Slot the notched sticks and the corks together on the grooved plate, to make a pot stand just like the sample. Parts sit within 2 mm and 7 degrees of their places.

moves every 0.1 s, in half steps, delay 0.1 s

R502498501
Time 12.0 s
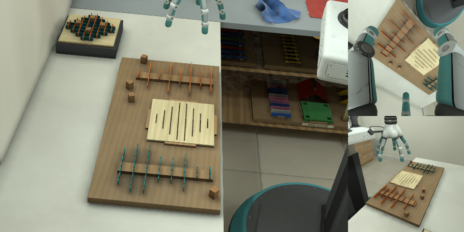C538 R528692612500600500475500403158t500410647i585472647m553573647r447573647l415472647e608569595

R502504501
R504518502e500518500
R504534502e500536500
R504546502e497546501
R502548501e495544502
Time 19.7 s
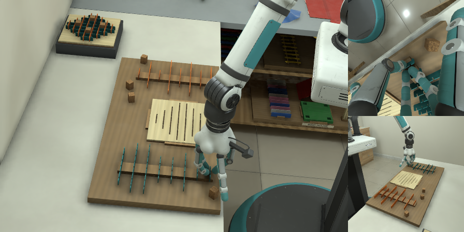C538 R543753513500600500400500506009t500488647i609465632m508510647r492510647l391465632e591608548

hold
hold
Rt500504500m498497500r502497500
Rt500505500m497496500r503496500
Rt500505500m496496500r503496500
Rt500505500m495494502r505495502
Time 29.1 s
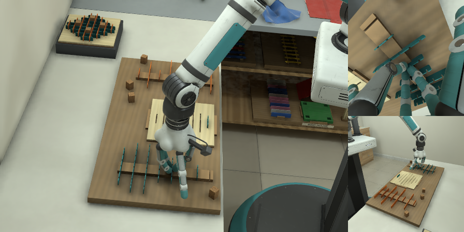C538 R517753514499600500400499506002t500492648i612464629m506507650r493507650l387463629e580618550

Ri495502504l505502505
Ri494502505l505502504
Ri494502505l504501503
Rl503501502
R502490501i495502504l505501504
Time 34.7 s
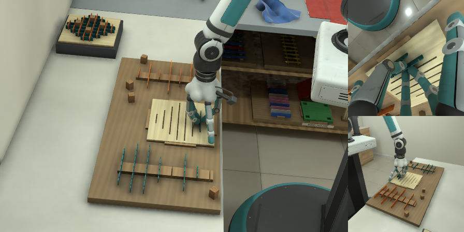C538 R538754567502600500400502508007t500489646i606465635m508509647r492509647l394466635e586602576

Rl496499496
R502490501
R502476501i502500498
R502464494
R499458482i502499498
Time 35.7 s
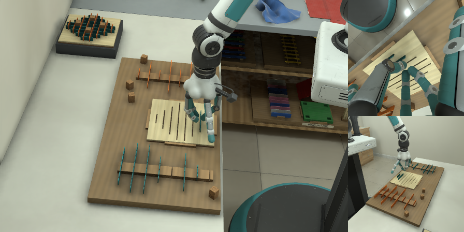C538 R536744555502600500400502508007t500489646i612464630m507509647r493509647l388464629e591598571

R478498397i502499498
R477498399
R479498402i502499498
R480502409499498502500i503499497
R483508421
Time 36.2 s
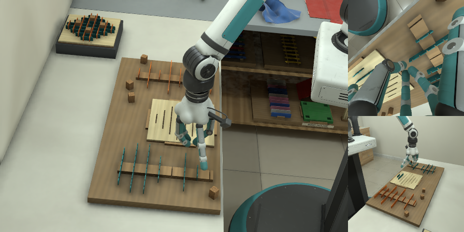C538 R529744528501600500400501507007t500489646i611464631m507509647r493509647l388464629e589604558

R488520441i502500498
R493534465
R498538484
R502532496i503499497
R502520501
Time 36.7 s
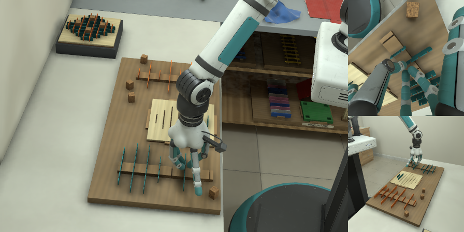C538 R526751514501600501400500506007t500489646i611464631m507509647r493509647l388464629e585613550

R501508503i503499497
Ri502499498
hold
hold
Rt500503500i500500499m497497499r503497499
Rt500504501m495495501r504496500
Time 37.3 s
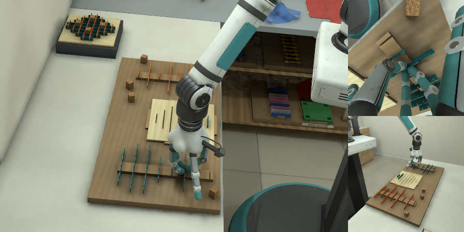C538 R526754514500600500400500506007t500489646i613463629m507509647r493509647l388464629e584615549

Rt500505500m495495501r504495500
Rt500502500m495495501r505495502
Rt500504497i502499498m496496496r504497497l501500501
Rt500505496i500500499m496496494l504501503
Ri499500501r504498494l505502504
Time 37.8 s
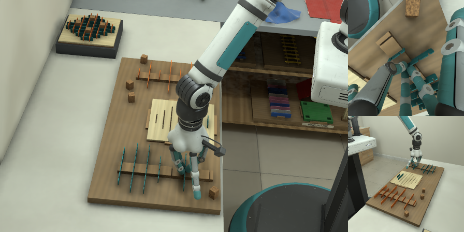C538 R526753514500600500400500506002t500491648i609465633m506506651r494506651l388464629e584614549

Rt500504497i498500501l505502505
R504492502t500503498i499500501l504501503
R502482501l504501504
R501468503t500503499i497501502m496496497l506502505
R502458505i499501501l506502504
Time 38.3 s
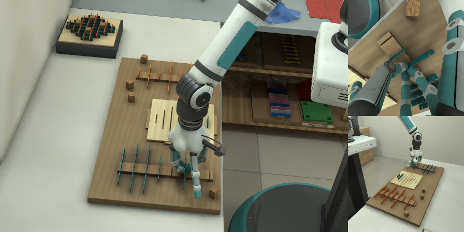C538 R526752514500600500400500506002t500492646i607465635m506507648r493507647l394466635e584614550

R506458522l502501502
R510466548502500501500i498501501l501500500
R512476570i499500501l501500501
R514488586501500503500l500500499
R515496598503500503500i498500501l501500500
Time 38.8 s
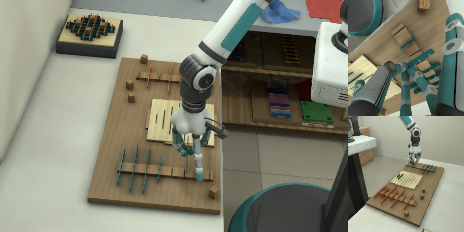C538 R527744523500600501400500506002t500492646i603467637m506507648r493507647l399467638e588606556

R517498605i501500499
R517498605504500502500l501501501
R517498603504500502500
R517498594504500502500
R514500584
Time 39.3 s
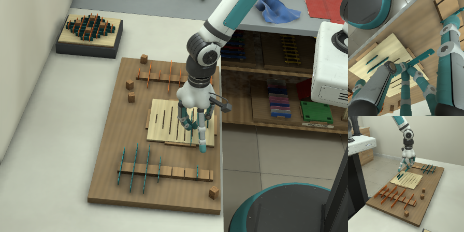C538 R531743549498600503400497506002t500492646i601467639m506507648r493507647l400468639e591599568

R513504571504500502500
R510508559
R506512542
R505520524
R504518510
